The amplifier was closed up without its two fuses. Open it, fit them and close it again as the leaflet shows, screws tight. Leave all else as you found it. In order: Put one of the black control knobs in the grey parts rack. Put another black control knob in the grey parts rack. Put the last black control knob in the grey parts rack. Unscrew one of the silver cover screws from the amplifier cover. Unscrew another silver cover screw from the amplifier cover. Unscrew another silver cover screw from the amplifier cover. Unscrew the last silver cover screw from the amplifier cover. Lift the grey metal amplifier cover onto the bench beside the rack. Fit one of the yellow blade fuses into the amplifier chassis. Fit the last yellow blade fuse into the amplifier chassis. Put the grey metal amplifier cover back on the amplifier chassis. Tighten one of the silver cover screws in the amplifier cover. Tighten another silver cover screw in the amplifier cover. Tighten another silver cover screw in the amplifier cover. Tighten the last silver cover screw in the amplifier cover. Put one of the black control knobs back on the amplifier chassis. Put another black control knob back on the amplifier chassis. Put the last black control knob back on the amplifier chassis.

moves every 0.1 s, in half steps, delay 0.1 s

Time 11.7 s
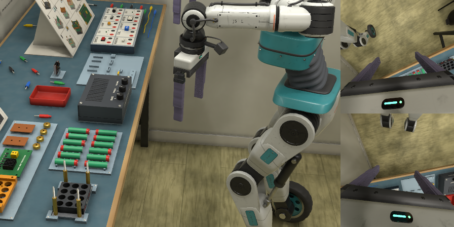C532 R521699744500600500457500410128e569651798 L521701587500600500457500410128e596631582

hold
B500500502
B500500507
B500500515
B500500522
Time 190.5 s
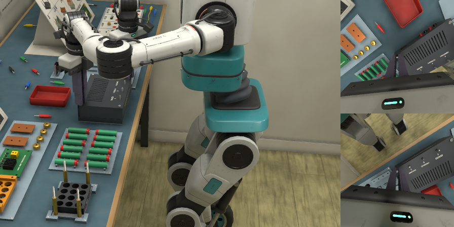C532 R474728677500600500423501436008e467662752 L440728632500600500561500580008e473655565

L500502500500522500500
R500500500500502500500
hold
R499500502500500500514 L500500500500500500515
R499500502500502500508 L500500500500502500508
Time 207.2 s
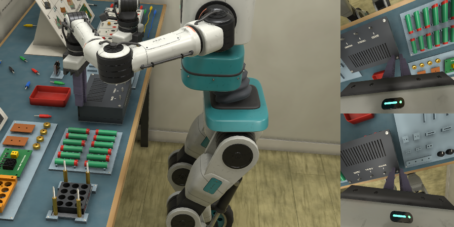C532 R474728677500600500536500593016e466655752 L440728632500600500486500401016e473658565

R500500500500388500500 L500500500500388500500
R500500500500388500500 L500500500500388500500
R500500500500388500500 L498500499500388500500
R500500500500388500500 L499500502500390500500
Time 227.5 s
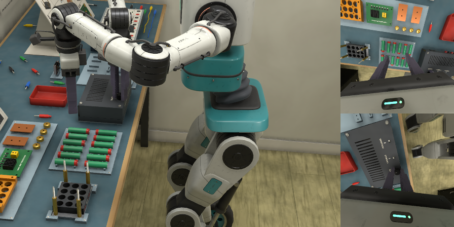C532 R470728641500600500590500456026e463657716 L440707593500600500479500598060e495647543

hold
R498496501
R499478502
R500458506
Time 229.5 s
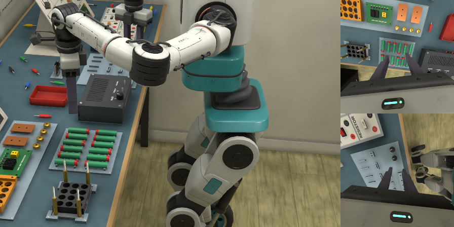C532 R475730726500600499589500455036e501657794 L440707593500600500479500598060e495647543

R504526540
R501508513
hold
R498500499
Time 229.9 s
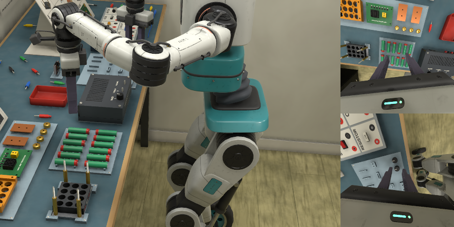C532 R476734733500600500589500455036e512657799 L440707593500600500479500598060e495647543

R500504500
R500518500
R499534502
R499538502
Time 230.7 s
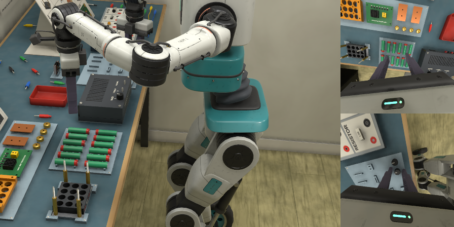C532 R476743734500600500589500455036e510660799 L440707593500600500479500598060e495647543

hold
R500500500500500500464
hold
hold
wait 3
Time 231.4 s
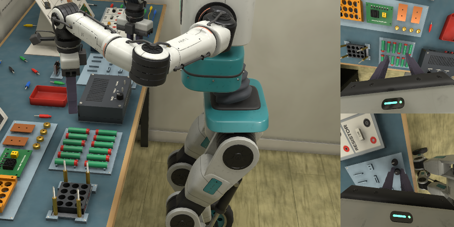C532 R476743734500600500589500455020e511660799 L440707593500600500479500598060e495647543

R500494500
R501468498
R498442491
R496438462
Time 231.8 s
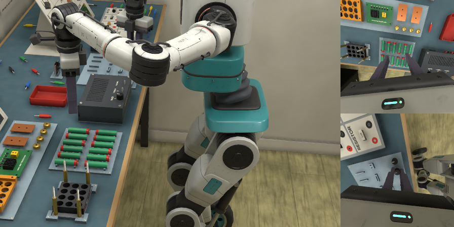C532 R476738733500600500589500455020e511659799 L440707593500600500479500598060e495647543

R494448430
R493460407e399490443
R492468395e393488428
R492472388
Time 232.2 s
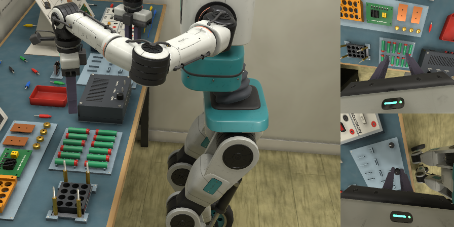C532 R475727717500600501589500455020e496657791 L440707593500600500479500598060e495647543

R492474388
R492476388
R491478386
R493484386e442488392
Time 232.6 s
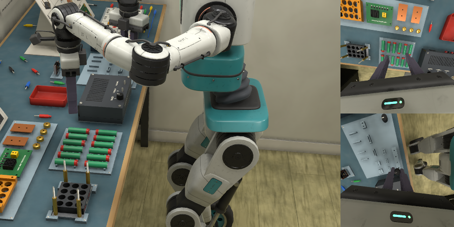C532 R473721692500600501589500455020e475655769 L440707593500600500479500598060e495647543

R491490386
R491494384498498501500
R492498388
R493512407
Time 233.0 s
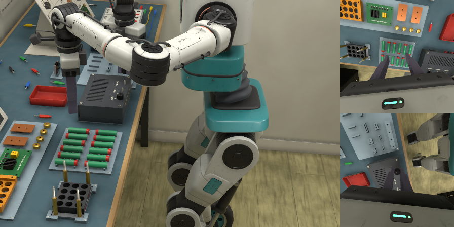C532 R472719666500600501589500455020e464654743 L440707593500600500479500598060e495647543

R494522430
R495516464
R499506489
hold
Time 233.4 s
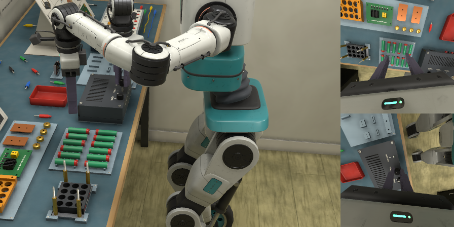C532 R471722653500600500589500455020e462655728 L440707593500600500479500598060e495647543

hold
R499510502
R499522504
R499524504
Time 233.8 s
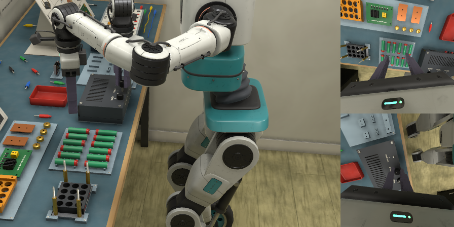C532 R471724654500600500590500455020e462656728 L440707593500600500479500598060e495647543

R499520502
R500518500
R499518502
hold
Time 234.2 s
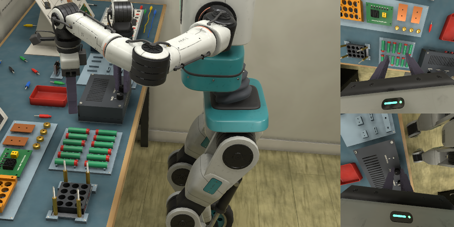C532 R471727654500600500590500455020e462659729 L440707593500600500479500598060e495647543

hold
R501512502
hold
R501510502
R501504502
R501498502
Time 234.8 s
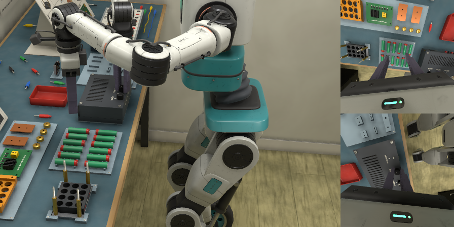C532 R471727654500600500590500455020e462659729 L440707593500600500479500598060e495647543

hold
hold
R501498502500500500516
hold
hold
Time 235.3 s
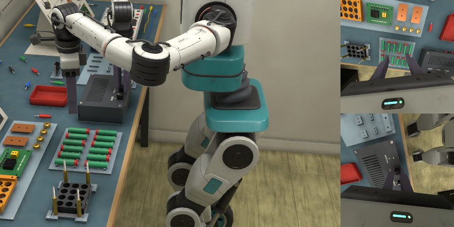C532 R471727654500600499590500455020e462659729 L440707593500600500479500598060e495647543

R500498500
R498498499
hold
R500486500
R500464500e499472498
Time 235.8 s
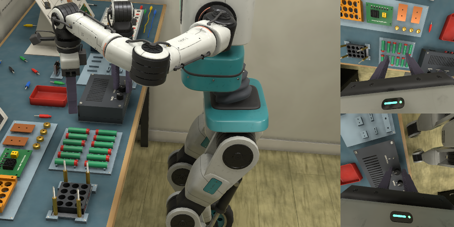C532 R471727654500600500590500455036e462659729 L440707593500600500479500598060e495647543

R501456521
R504466557
R507482591501500498500
R507500614
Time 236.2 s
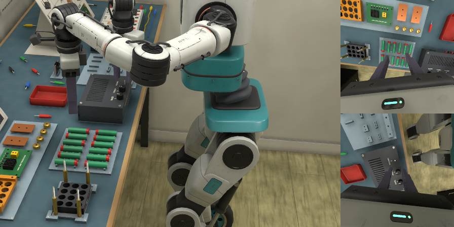C532 R471719660499600499590500455036e463654735 L440707593500600500479500598060e495647543

R509512622
R511516625
R511520625
R511522625e579506618
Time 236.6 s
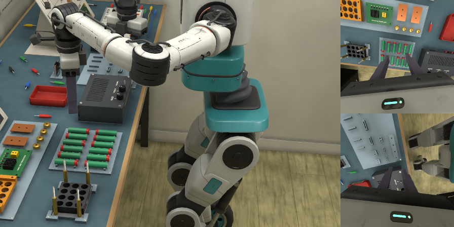C532 R473720686500600499589500455036e470655762 L440707593500600500479500598060e495647543

R511522625e593502611
R509524622e605498604
R509524622
R509522622
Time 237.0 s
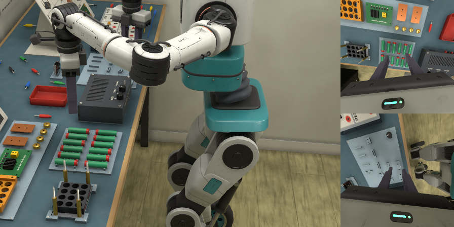C532 R474726714500600499590500455036e491656788 L440707593500600500479500598060e495647543

R509528614502502501500
R508538597
R505534567
R503516530
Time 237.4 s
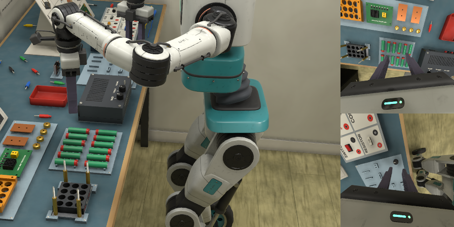C532 R476732738500600499589500455036e518657801 L440707593500600500479500598060e495647543

hold
hold
hold
hold
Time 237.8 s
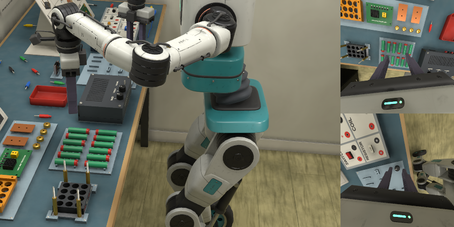C532 R477734742500600500589500455036e521657802 L440707593500600500479500598060e495647543

R499518502
R499536502
R499540502
R498532499
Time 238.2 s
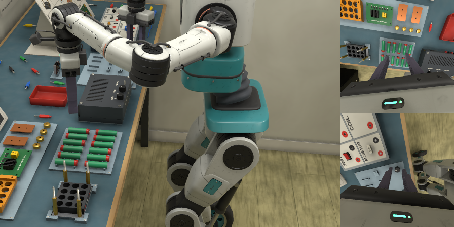C532 R477738742500600500589500455036e520658802 L440707593500600500479500598060e495647543

R500518500
hold
hold
hold
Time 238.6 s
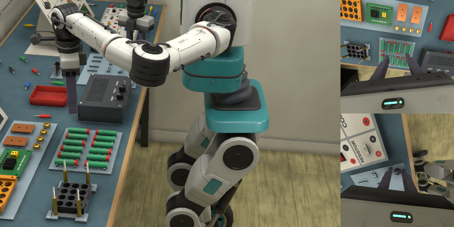C532 R476743743500600500589500455036e520659802 L440707593500600500479500598060e495647543

R500500500500500500464
hold
hold
hold
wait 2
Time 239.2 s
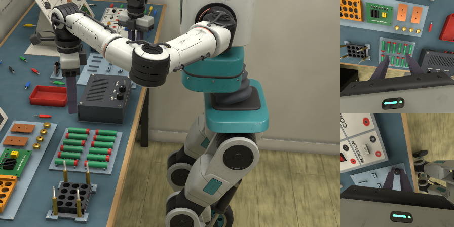C532 R476743743500600500589500455020e520659802 L440707593500600500479500598060e495647543

R500484500
R499456498
R499440479e485482496
R497444450
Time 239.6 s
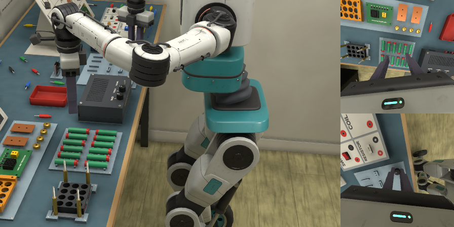C532 R476736742499600500589500455020e520658802 L440707593500600500479500598060e495647543

R494456422
R494468403
R492476395
R491478392
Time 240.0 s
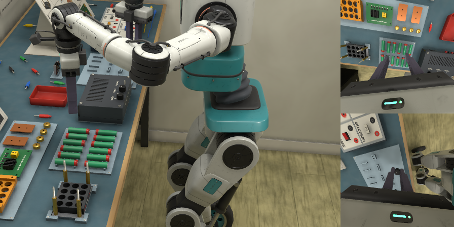C532 R475727724500600500589501455020e504656796 L440707593500600500479500598060e495647543

R493478391e396494415
R493478393e408490410
R491480392e418488402
R491482392498498499500
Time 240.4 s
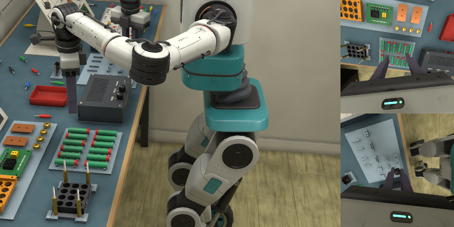C532 R474722699500600501589500455020e480655777 L440707593500600500479500598060e495646543

R492484390
R492488390
R492500403
R494516422
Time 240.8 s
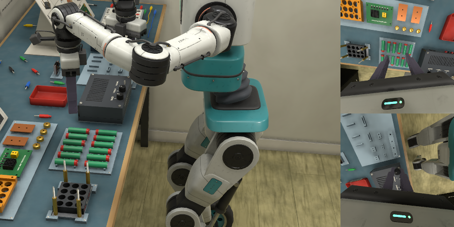C532 R472719675501600501589500455020e466654752 L440707593500600500479500598060e495647543

R495520449
hold
R499502498
hold
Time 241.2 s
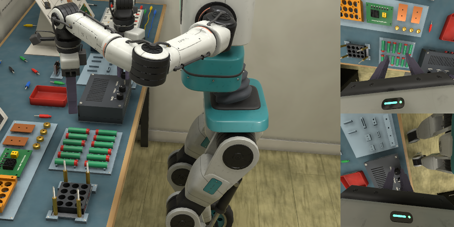C532 R471722666500600500589500455020e463656741 L440707593500600500479500598060e495647543

hold
R501510502
R501522502
R502524501
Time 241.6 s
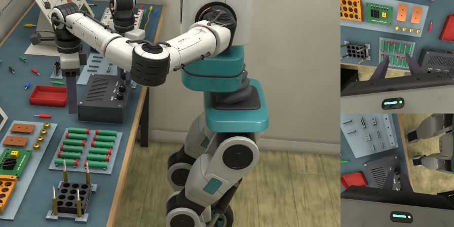C532 R471724667500600500589500455020e464656741 L440707593500600500479500598060e495647543

R500520500
R501520502
R499518502
hold
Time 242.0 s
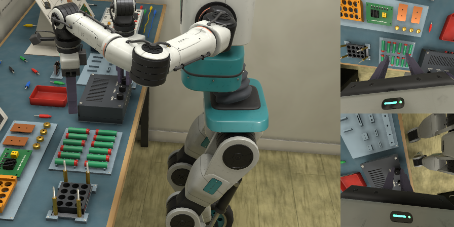C532 R471727666500600500589500455020e464659741 L440707593500600500479500598060e495647543

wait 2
R501504502
R501498502
hold
R501496502
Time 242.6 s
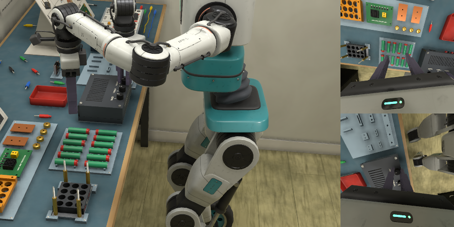C532 R471727666500600500589500455020e464659741 L440707593500600500479500598060e495647543

hold
hold
R501496502500500500518
hold
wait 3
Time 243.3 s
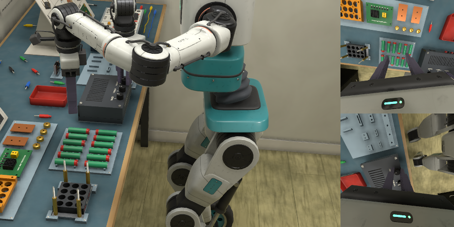C532 R472727667500600500589500455032e464659742 L440707593500600500479500598060e495647543

hold
R498488499
R498466499
R499446502e498462499
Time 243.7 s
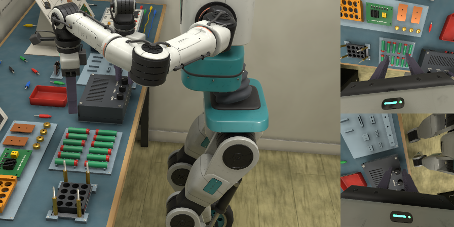C532 R471725667500600500589500455038e464658742 L440707593500600500479500598060e495647543

R503434505
R507436520
R514448547
R522462568
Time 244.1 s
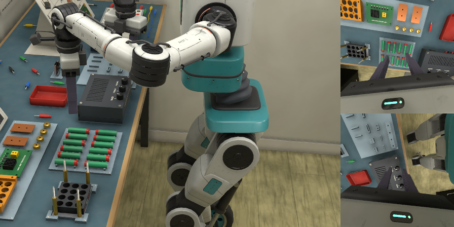C532 R473711670500600499590500455038e464650744 L440707593500600500479500598060e495647543

R523472576
R524478581
R526478581
R521484563
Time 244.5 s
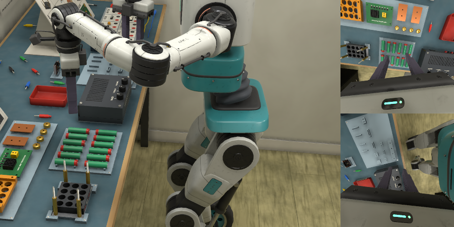C532 R478705687499600499589500455038e470648760 L440707593500600500479500598060e495647543

R509492529
hold
hold
R500502500
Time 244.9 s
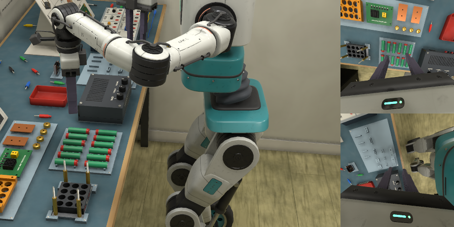C532 R479703693500600499589500455038e474647768 L440707593500600500479500598060e495647543

hold
hold
hold
hold
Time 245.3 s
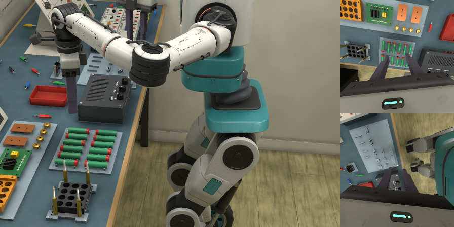C532 R480703693500600500589500455038e474647768 L440707593500600500479500598060e495647543

hold
hold
hold
hold
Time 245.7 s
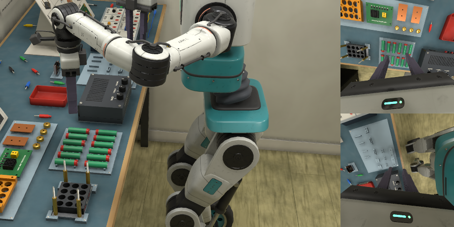C532 R480703693500600500589500455038e474647768 L440707593500600500479500598060e495647543

done
